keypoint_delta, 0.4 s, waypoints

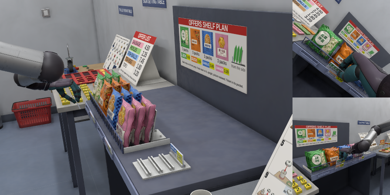R -347 444 1487, 43 89 13, 81 -45 37, 0, tips 16 38 124, 21 53 126, 4 52 125, -13 51 122, -28 50 109. Base. Camera 527, -3 30 95, 100 8 0

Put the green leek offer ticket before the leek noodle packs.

R489526626501498502501498502t500513496i499492497m500498499r500499500l500500500 B500500500
